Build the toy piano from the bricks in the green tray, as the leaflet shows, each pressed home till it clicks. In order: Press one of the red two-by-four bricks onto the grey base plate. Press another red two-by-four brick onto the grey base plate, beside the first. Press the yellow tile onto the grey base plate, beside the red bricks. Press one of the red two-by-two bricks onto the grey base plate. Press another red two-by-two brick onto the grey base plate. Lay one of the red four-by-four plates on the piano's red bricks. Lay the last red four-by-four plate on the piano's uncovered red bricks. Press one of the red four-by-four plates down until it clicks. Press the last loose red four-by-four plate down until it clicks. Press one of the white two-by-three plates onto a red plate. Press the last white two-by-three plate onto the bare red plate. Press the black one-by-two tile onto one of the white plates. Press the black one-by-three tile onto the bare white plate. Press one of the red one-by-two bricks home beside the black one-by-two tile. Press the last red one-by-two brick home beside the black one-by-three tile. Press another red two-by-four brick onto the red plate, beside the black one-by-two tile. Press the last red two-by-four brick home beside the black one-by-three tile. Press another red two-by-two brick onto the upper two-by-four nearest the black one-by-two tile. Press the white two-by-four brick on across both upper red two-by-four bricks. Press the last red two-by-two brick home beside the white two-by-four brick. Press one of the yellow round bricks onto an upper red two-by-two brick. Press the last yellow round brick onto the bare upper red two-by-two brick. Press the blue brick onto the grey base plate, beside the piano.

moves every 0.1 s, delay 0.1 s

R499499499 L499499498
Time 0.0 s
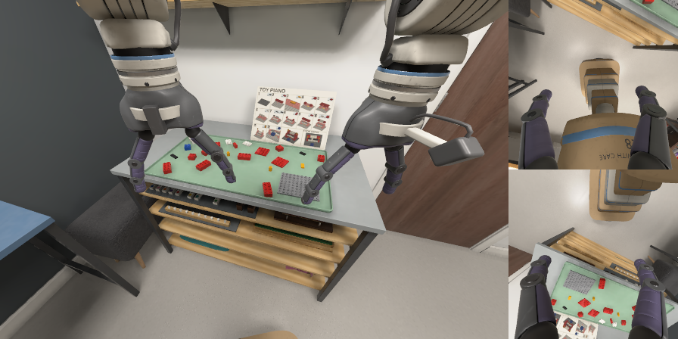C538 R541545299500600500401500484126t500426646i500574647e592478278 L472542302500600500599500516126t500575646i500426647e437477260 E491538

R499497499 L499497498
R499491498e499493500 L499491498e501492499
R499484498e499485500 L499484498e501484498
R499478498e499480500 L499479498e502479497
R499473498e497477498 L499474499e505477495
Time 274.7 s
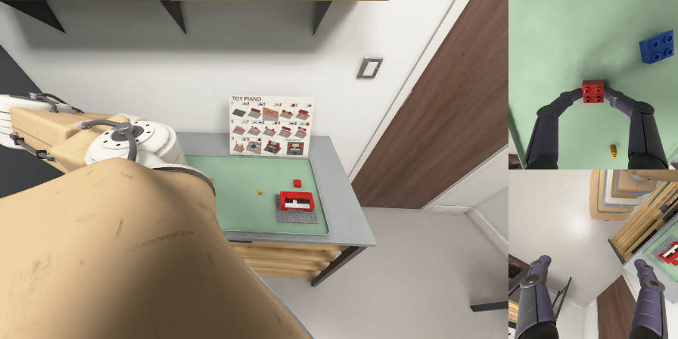C545 R585543223500600500446500584126t500426646i500574647e586475168 L409638361500600500485500599027t500522645i500478646e399534319 E558546

L500487499
hold
hold
hold
R500497498 L500496499e502491504
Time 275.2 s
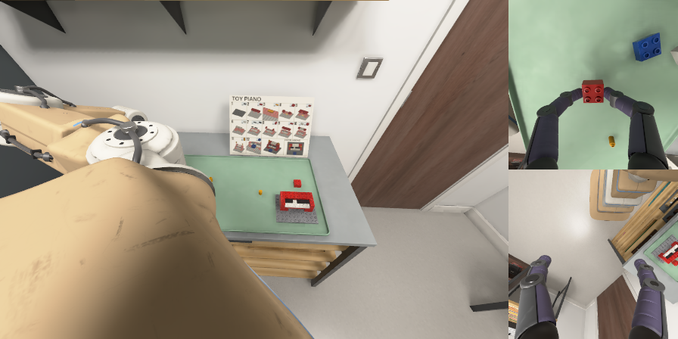C545 R585543223500600500446500584126t500426646i500574647e586475168 L409634361500600500485500599027t500522645i500478646e399533318 E558546

R500490498e501492501 L500489499e509465515
R500482498e501484502 L500482498e516446525
R500479499e500480501 L500479497e520446526
R500481498e500481501 L500481498e522455525
R500488498e500488501 L499488498e521470523
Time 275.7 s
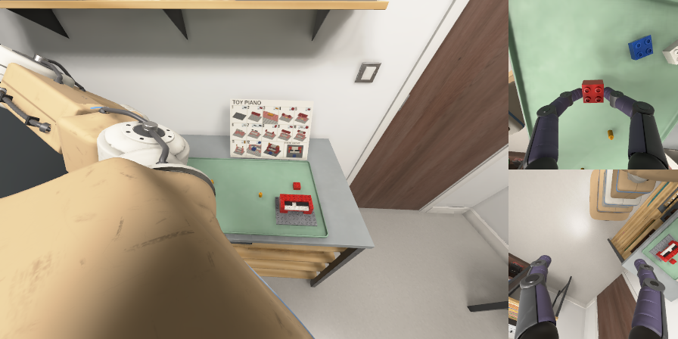C545 R585542224500600500446500584126t500426646i500574647e586475169 L409634361499600500485500599027t500522645i500479646e407516330 E558546

L500495498e516484516
Le507494506
R499499498
hold
hold
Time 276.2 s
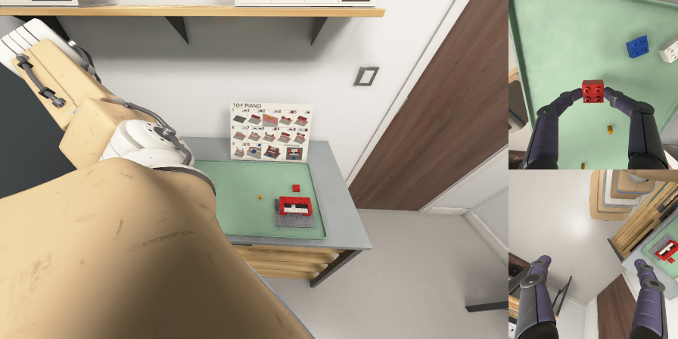C545 R585542224500600500446500584126t500426646i500574647e587475169 L409634361500600500485500599027t500522645i500479646e411514334 E558546

L513498497
L529498496500501500500
L543498495500502500500
L551498494499502500500
L554497493499502500500
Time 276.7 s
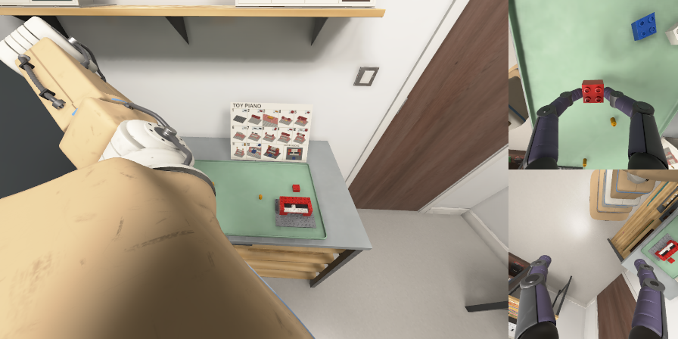C545 R586542224500600500446500584126t500426646i500574647e587475169 L423634360500600500487500599027t500522645i500479646e413514337 E558546

L553497493500502500500
L555497493500503499500
L555497494
L555498494500502500500
L554498494500502500500
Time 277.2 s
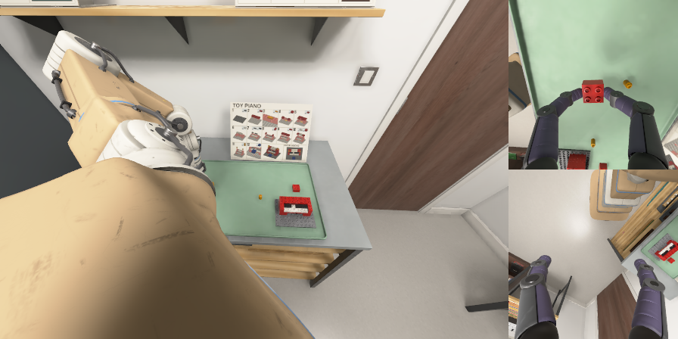C545 R585542224500600500446500584126t500426646i500574647e586475169 L452633358500600500491500600027t500522645i500479646e420523345 E558546

L556497493499503500500
L556497494
L554498494500502500500
L554498494500502500500
L554498493500502500500e549529515
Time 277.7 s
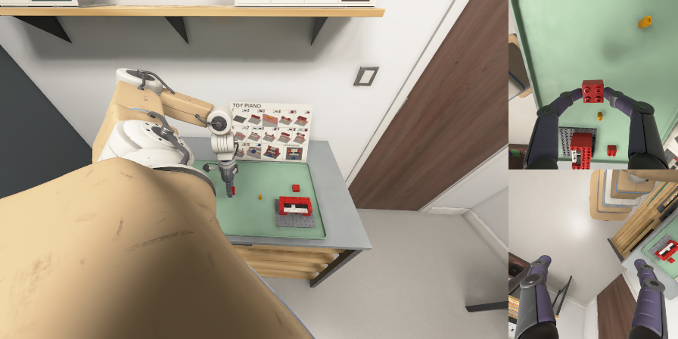C545 R585542223500600500446500584126t500426646i500574647e586475168 L482633355500600499495501600027t500522645i500479646e437541356 E558546

L555498493500502500500e554521513
L554498494501503500500e555511510
L555499493500503500500e560506506
L554499493500502500500e559499502
L552500493500502500500e555492499
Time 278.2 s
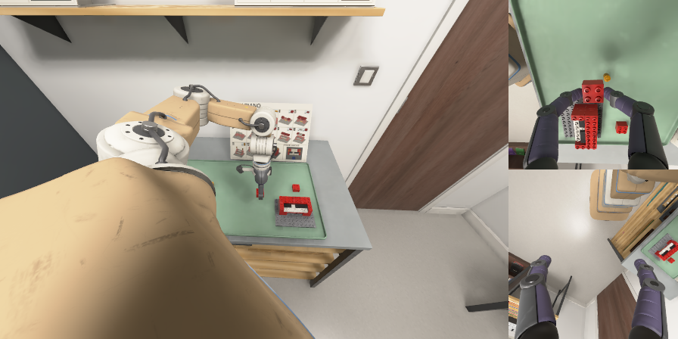C545 R585542223500600500446500584126t500426646i500574647e586475168 L512633352500600498499502600027t500522645i500479646e467547361 E558546

L541501495501502500500e546493496
L529502496501502500500e533495495
L518503497e521496496
L511503498500501499500e513498497
hold
